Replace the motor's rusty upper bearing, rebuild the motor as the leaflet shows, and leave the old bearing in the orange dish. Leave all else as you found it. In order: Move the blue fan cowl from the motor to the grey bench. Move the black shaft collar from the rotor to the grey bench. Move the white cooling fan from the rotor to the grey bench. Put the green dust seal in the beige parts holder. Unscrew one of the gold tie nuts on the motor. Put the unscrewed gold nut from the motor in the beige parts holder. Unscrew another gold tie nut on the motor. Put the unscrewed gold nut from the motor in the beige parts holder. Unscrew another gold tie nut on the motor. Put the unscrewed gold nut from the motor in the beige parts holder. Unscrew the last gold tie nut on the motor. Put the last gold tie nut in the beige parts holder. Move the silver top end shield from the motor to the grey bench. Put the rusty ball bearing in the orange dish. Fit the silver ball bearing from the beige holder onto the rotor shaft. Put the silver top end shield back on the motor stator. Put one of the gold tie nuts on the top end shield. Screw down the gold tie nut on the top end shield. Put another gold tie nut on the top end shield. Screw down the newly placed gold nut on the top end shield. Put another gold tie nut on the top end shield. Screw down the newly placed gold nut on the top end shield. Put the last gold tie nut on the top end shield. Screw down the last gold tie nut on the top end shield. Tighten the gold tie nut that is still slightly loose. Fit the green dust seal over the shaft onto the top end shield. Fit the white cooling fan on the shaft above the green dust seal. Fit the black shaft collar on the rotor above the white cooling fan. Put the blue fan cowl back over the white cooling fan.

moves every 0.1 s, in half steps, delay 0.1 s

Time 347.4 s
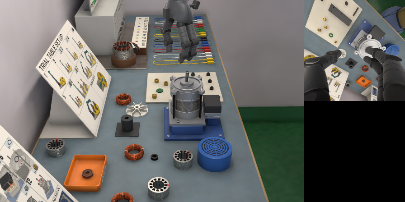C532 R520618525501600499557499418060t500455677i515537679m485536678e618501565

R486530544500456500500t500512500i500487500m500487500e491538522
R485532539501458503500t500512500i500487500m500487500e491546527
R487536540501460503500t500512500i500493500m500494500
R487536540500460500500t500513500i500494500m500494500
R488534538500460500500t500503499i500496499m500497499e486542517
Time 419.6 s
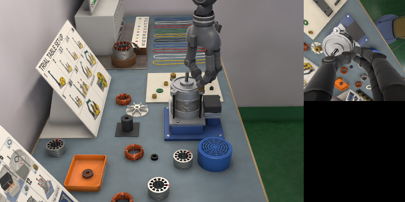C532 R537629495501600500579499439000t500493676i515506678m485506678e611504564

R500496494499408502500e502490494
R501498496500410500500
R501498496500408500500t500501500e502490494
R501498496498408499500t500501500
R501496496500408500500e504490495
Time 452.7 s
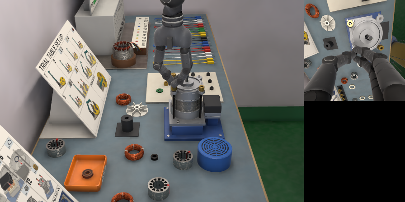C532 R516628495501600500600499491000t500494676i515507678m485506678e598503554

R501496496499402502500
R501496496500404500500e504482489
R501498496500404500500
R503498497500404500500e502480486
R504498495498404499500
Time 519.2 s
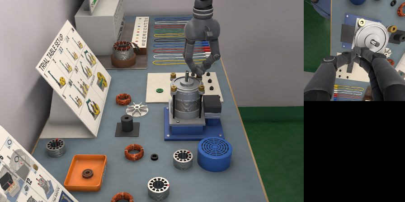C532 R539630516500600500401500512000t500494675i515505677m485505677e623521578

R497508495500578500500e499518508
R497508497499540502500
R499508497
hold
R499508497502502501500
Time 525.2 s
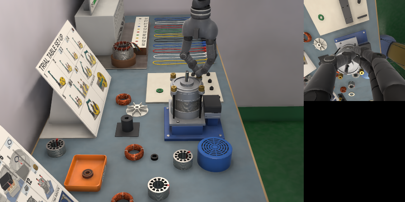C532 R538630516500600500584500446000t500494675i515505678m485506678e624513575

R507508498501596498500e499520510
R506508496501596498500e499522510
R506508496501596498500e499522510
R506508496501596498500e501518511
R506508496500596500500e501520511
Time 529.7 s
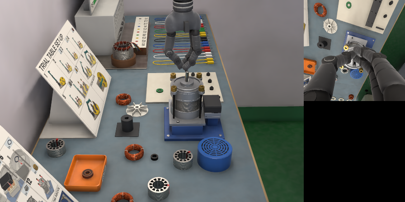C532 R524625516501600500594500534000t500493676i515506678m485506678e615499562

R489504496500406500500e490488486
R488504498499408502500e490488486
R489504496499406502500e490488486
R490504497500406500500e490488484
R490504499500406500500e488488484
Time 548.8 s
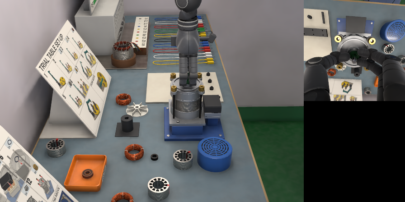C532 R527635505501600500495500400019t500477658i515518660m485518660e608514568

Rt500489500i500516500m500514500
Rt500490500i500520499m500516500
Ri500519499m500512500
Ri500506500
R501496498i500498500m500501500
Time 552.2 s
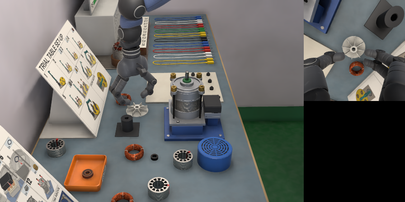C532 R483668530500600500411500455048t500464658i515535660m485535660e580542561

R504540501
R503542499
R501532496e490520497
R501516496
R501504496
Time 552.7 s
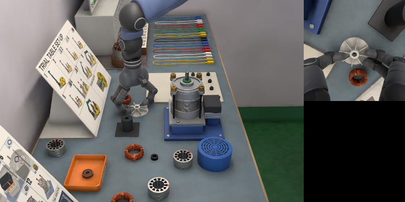C532 R483677531500600500410500456048t500464658i515534659m485534659e579547561

R503504497
hold
Ri500501501
Rt500504500i500496501m500496501
Ri500495501m500495501
hold
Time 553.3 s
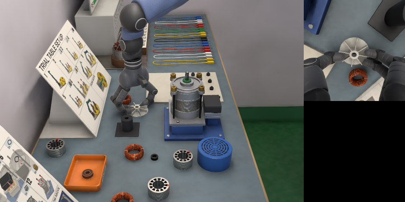C532 R483677531500600500410500456045t500466658i515533659m485533659e579547561

Rt500506501i500495501m500496501
Rt500501500i500495500m500496500
Rm500495500
Ri500495500m500500501
hold
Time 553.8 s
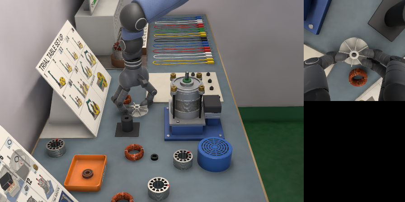C532 R483677531500600500410500455038t500468658i515527659m485529659e579547561

Ri500496501
Ri500496501m500501501
Rt500504499i500498500m500498500
Rt500513495i500491496m500491497
Rt500521491i500485493m500484494
Rt500522489i500483492m500482492
R503502499t500522489i500482492m500480492
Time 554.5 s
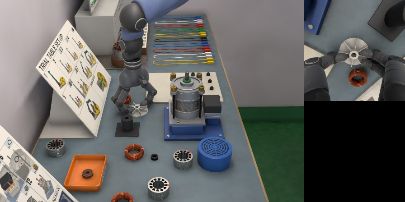C532 R484677531500600500410500456034t500470658i515524659m485529659e579547561

R503496499
R503488499
R501478498
R503464497500498500500
R511446491500490500500
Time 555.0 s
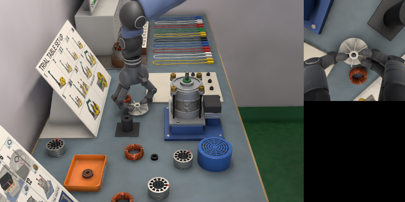C532 R484673531500600500411500455033t500471659i515523660m485529660e580545561

R519430487500480500500
R530414480500468500500e525442502
R540404475500458500500e532430500
R545398470501452498500e536430499
R545398470501450498500e537432497
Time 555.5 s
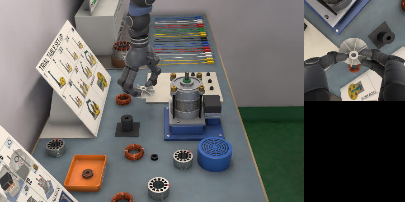C532 R493650525499600500430500429033t500471659i515523660m485528660e589528562

R543396470499450497500
R546398469499450497500
R558410464501448498500
R568426457501448498500e544448500
R577452451499450497500e543460503
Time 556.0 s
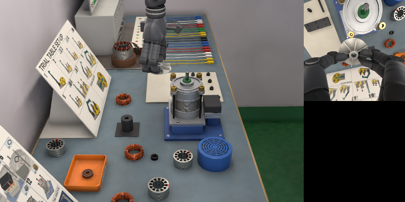C532 R507625516499600501473500404033t500471659i515523660m485528660e603510563

R579478450499454497500e537478510
R569494455499464497500e527490509
R554498463499474497500
R538498474499482497500
R524498483499488497500
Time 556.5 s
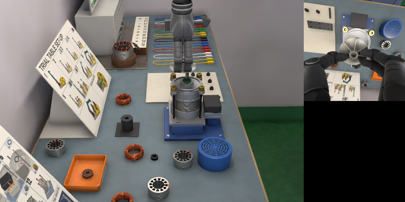C532 R524623506499600500504500400033t500471659i515523660m485528660e611506564

hold
hold
hold
hold
hold
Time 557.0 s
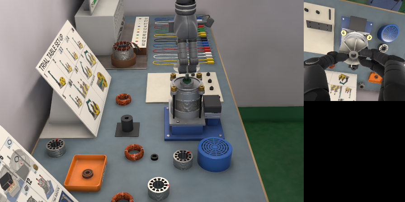C532 R525623505500600500506500400033t500471659i515523660m485528660e611506565

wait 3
R504502495
R504506493
R504510493
R502512494
R501514498
R501514498
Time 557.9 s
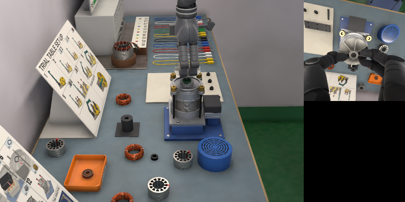C532 R526626504500600500506500400033t500471659i515523660m485528660e610508565

R501512498
R501510496
hold
hold
hold
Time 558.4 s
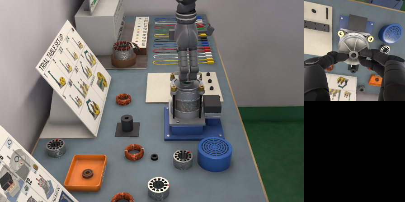C532 R526629504500600500506500400033t500471659i515523660m485528660e609509566

R501504498
R501510498
R501512496
R501512496e497504501
R501512496
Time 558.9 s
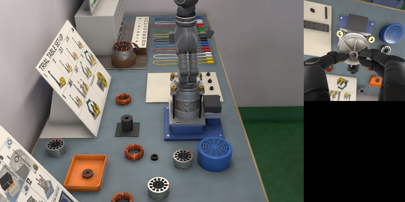C532 R526633504500600500506500400033t500471659i515523660m485528660e608511566

R503510497
R503516499
R503520499
R503522499
hold
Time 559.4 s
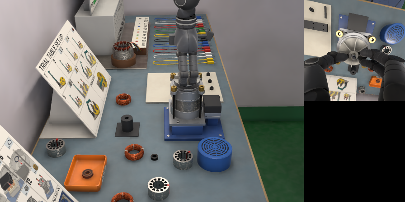C532 R525633504500600500506500400033t500470658i515523659m485528659e607511566

hold
R503512499
R503504499
R503496497
R503492497
R503490497
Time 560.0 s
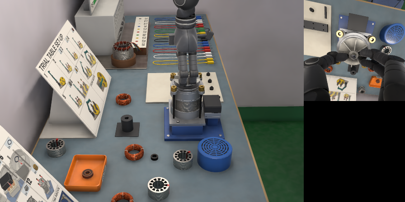C532 R526633504500600500506500400033t500471658i515523660m485528660e608511566

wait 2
Rt500517492i500487493m500485494
Rt500506497i500495498m500495498
Rt500499500i500501500m500501500
Rt500498500i500502500m500502500
Rt500496500i500504500m500504500
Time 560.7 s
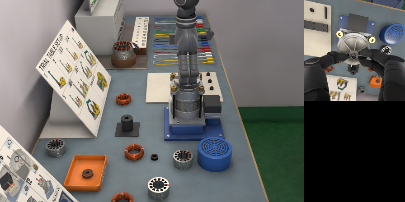C532 R526633504500600500506500400034t500470659i515524661m485529660e608511566

Rt500496499i500505499m500505500
Rt500493500i500511499m500505502
Rm500502500
R501498498t500496500i500506500
R501492498i500501500m500500499
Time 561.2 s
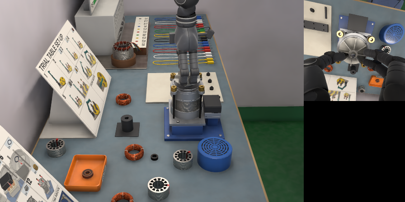C532 R526632504500600500506500400050t500462659i515535660m485534661e608510566

R501484496
R501470496t500501500
R498458493t500502500
R483446469e489470475
R465442440500502500500e464464455
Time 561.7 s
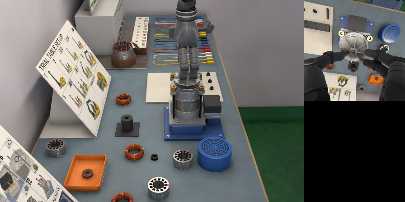C532 R525625503500600500506500400049t500463659i515535660m485534660e609506563

R452458415503504499500t500501500e439474442
R446486407501504498500e425492440
R449526416500504500500e422514450
R459562430499504502500e425536465
R470586444499504502500e428554475
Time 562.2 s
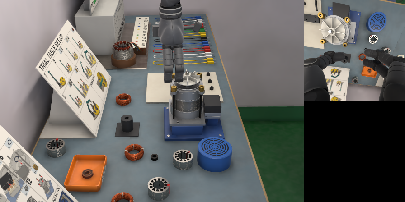C532 R511622482501600501502501400048t500464659i515535660m485534660e588504548

R475598452499504502500e431562480
R476602457499506502500e435566481
R477602455e435572479
R477600455499504502500e438572476
R478594457499504502500e447566477
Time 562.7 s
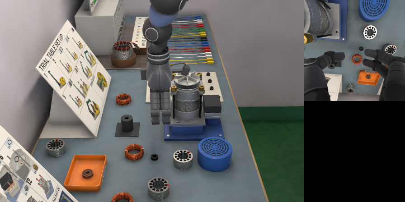C532 R503650469501600501498501400048t500464659i515535660m485534660e569521539

R482582465499504502500e456558480
R488564473
R491542482499502504500
R497524489
R499508496
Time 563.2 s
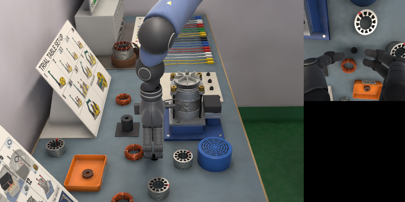C532 R498668462500600500495500400048t500464659i515535660m485534660e561532535

R501500496
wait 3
R501498498
hold
R500498500
hold
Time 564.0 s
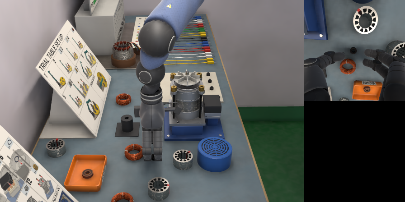C532 R498669461500600500495500400048t500464659i515535660m485534660e561533535

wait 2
Rt500508500i500491500m500492500
Rt500502500i500498500m500499500
Rt500508497i500493498m500493498
Rt500505500i500495500m500495500
hold
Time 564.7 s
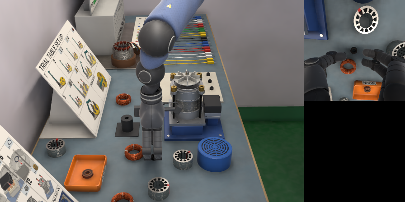C532 R498669462500600500495500400036t500470657i515529659m485529659e561533535

Rt500502501i500496501m500496501
Rt500502500
Rt500502499i500497499m500497499
Rt500510495i500491496m500491496
Rt500501499i500498499m500498499
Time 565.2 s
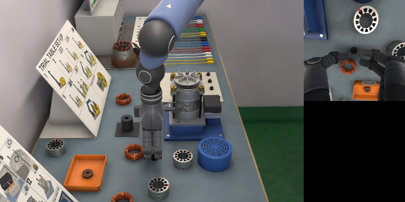C532 R498669462500600500495500400026t500475658i515523659m485523660e561533535

Rt500505499i500496499m500496499
Rt500496503i500504502m500504502
Ri500504502
hold
hold
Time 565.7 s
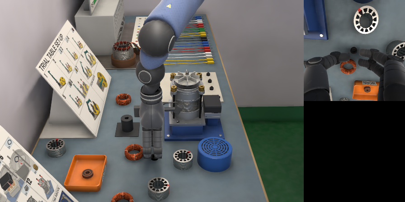C532 R498669462500600500495500400024t500476658i515522659m485522660e561533535

R503510499
R504524499501502498500
R504532499
R501532498
R501526498e492518498
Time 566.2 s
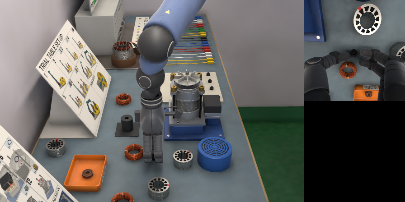C532 R499675462501600500494500400025t500476659i515523660m485523660e559537535

R503516499
R503504499
hold
hold
Rt500499500
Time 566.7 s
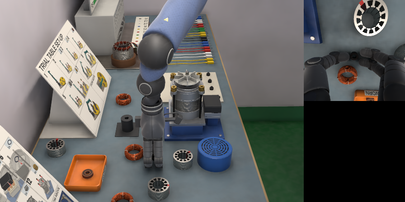C532 R499678462501600500494500400025t500475658i515523660m485523660e558538535

hold
R501492498m500501500
R501484498m500501501
R501472498
R501464498
R501464496
R501470496
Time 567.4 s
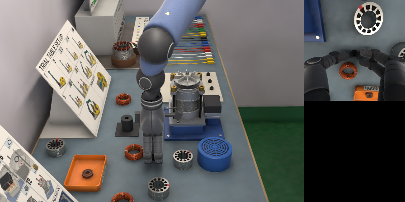C532 R499672462501600500494500400026t500475658i515523660m485524660e560534535

R501482498
hold
hold
hold
hold
hold
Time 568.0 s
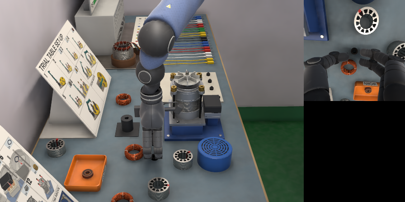C532 R499669462501600500494500400026t500475658i515523660m485524660e561533535

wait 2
R501510498
R501524496501500503500e492514498
R501532496
R499530497
R501524498
R503516499
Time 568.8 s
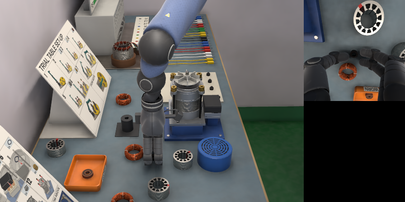C532 R498677462500600500494500400026t500475658i515523660m485524660e558538535

hold
R501500498
hold
hold
Rt500504500i500496500m500496500
Rt500505500m500495500
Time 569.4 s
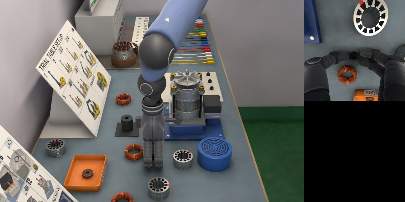C532 R499678462500600500494500400025t500475658i515523660m485523660e558539535

Ri500495500
Rt500503500i500495500m500495500
Rt500503500m500495500
Ri500496500
Rt500498500i500500501m500496500
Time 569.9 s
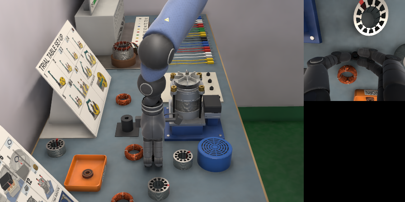C532 R498678462500600500494500400014t500480658i515517660m485516660e558539535

Rm500495500
Rt500499500m500501500
Rt500503500i500499500m500501500
Rt500505498i500498499m500500499
R501494498t500504499
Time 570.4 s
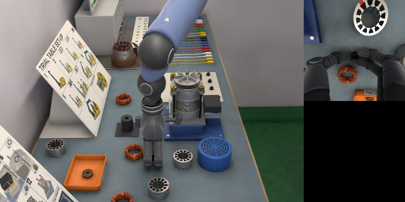C532 R498678462500600500494500400013t500480658i515517660m485515660e558539535

R501488498i500497499m500498499
R501478498
R503470499
R508452507e517470507
R513432517e530456518
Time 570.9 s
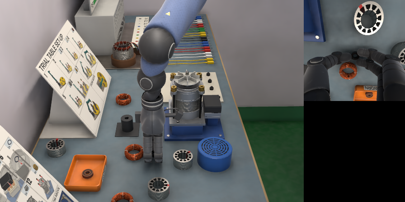C532 R499672463500600501494500400012t500481658i515517660m485515660e561534536

R520412530e543446529
R528404538e554440534
R530400543
R530398545
R530398545e565444532
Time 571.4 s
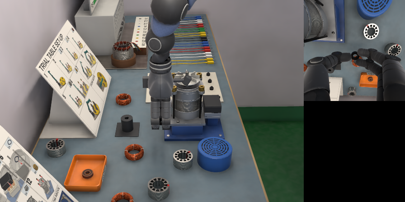C532 R506646474499600500494500400012t500481658i515517660m485515660e577517546

R530398543e567444528
R534406551e571452533
R541424562e573466540
R549456575e575486549
R553484582e575502556
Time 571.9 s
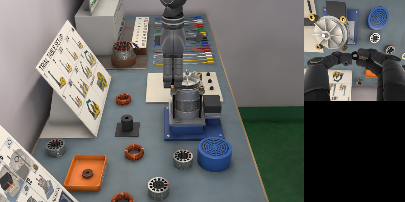C532 R517624490499600500494500400012t500481658i515517660m485515660e599506557

R548496572e564508548
R539498557e551508537
R527498534
R517496520
hold
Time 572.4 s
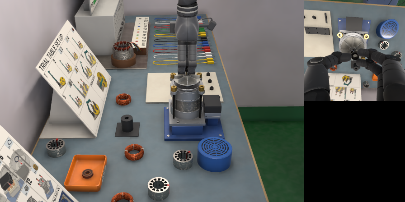C532 R527624505499600500494500400012t500481658i515517660m485515660e612507566

R502498501
hold
hold
hold
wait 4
R503502499
